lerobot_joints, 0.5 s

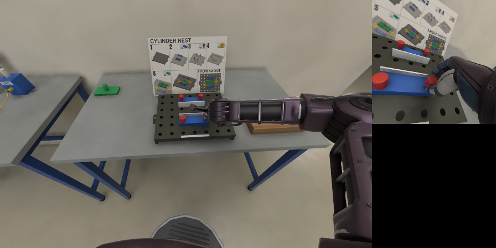R joints 95 25 -109 109 -142 69 -64, 546 12 95, 18 24 -95, 97 -18 14, 17, tips 13 23 105, 20 52 105, 5 53 105, -9 35 47, -18 35 43. Torso joints 651. Base. Camera 127 14 518, 63 13 -76, 20 -98 0
{"j1.pos": 94.6, "j2.pos": 25.3, "j3.pos": -108.8, "j4.pos": 109.2, "j5.pos": -141.8, "j6.pos": 68.7, "j7.pos": -64.5, "grip.pos": 21, "thumb_x.pos": 12.8, "thumb_y.pos": 22.5, "thumb_z.pos": 104.6, "index_x.pos": 20.5, "index_y.pos": 52.0, "index_z.pos": 105.5, "middle_x.pos": 4.8, "middle_y.pos": 52.7, "middle_z.pos": 105.1, "ring_x.pos": -8.6, "ring_y.pos": 35.3, "ring_z.pos": 47.0, "little_x.pos": -18.4, "little_y.pos": 35.5, "little_z.pos": 42.7, "t1.pos": 651.3, "forward.pos": 0.0, "left.pos": 0.0, "turn_left.pos": 0.0}

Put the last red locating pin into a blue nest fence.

{"j1.pos": 93.1, "j2.pos": 25.1, "j3.pos": -109.4, "j4.pos": 108.7, "j5.pos": -143.6, "j6.pos": 68.3, "j7.pos": -63.7, "grip.pos": 3, "thumb_x.pos": 14.3, "thumb_y.pos": 37.9, "thumb_z.pos": 100.0, "index_x.pos": 18.5, "index_y.pos": 44.3, "index_z.pos": 103.2, "middle_x.pos": 5.0, "middle_y.pos": 46.9, "middle_z.pos": 102.2, "ring_x.pos": -8.7, "ring_y.pos": 35.4, "ring_z.pos": 46.7, "little_x.pos": -18.1, "little_y.pos": 35.5, "little_z.pos": 42.8, "t1.pos": 651.3, "forward.pos": 0.0, "left.pos": 0.0, "turn_left.pos": 0.0}
